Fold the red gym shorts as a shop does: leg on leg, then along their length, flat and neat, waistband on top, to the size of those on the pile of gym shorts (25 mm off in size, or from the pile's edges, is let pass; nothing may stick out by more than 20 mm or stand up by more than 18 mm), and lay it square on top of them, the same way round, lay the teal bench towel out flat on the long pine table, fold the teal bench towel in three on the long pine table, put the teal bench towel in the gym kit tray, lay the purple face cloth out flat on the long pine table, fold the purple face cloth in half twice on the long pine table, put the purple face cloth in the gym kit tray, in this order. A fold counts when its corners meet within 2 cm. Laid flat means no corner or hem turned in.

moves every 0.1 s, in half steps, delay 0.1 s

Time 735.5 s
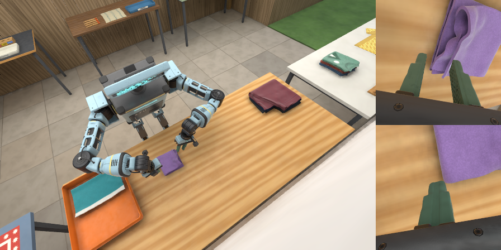C556 R438751341511598516584482552000e355701337 L466755376469592478421462452029e530717448

R558498528497500512500 L491502511512500477497
R560500532497498512500 L488502512511498479500
R560502532497500512500 L488506512511498479496
R557508533496500514500 L488508509511500479500
R552512530497500512500e575494527 L490508505510500480500
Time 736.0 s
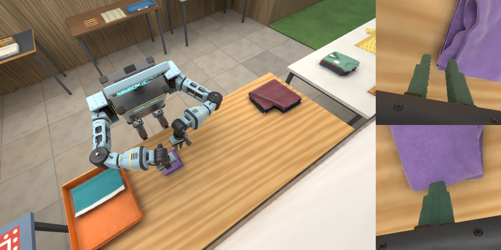C556 R454752349498599514585494552000e378700342 L463756379489599487416484449022e524712438

R544512525498500511500 L491510504509500482500
R534514521498500508500 L493516503509500485500
R527526517 L493524500507500488500
R520534513 L494528499505500491503e486500484
R511524505 L496518500
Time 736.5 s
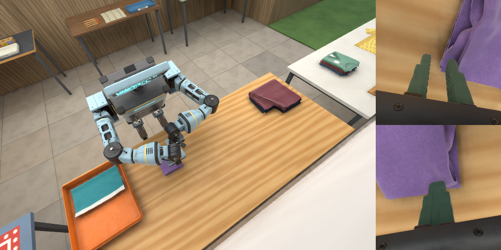C556 R463757354492599512585500552000e390701348 L461762379502600495415499448024e519711431

R503508502 L498506499501500498496
L499502502500500500500
R500500500
hold
hold
